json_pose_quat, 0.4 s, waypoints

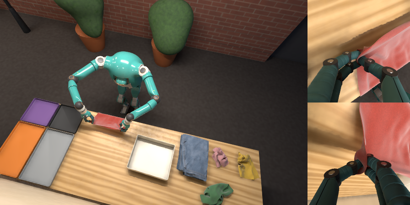R 642 -148 908, 21 34 -92, -53 83 18, 0, tips 0 2 142, 12 3 148, -12 3 148. L 636 167 907, 22 -33 -92, -51 -84 18, 0, tips 0 7 144, 12 -4 146, -12 -2 147. Base. Camera 1131 517 2483, -48 -7 -87, -24 97 5
{"right": {"position": [0.642, -0.148, 0.908], "rotation": [0.151, -0.258, 0.945, 0.136], "gripper": 0.000, "thumb": [0.000, 0.002, 0.142], "index": [0.012, 0.003, 0.148], "middle": [-0.012, 0.003, 0.148]}, "left": {"position": [0.636, 0.167, 0.907], "rotation": [0.134, 0.948, -0.245, 0.152], "gripper": 0.000, "thumb": [0.000, 0.007, 0.144], "index": [0.012, -0.004, 0.146], "middle": [-0.012, -0.002, 0.147]}, "base": [0.000, 0.000, 0.000]}

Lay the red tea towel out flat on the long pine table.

{"right": {"position": [0.643, -0.150, 0.851], "rotation": [0.162, -0.258, 0.943, 0.131], "thumb": [0.000, 0.019, 0.131], "index": [0.012, -0.021, 0.134], "middle": [-0.012, -0.020, 0.135]}, "left": {"position": [0.637, 0.169, 0.850], "rotation": [0.132, 0.946, -0.246, 0.166], "thumb": [0.000, -0.015, 0.131], "index": [0.012, 0.013, 0.136], "middle": [-0.012, 0.020, 0.135]}}
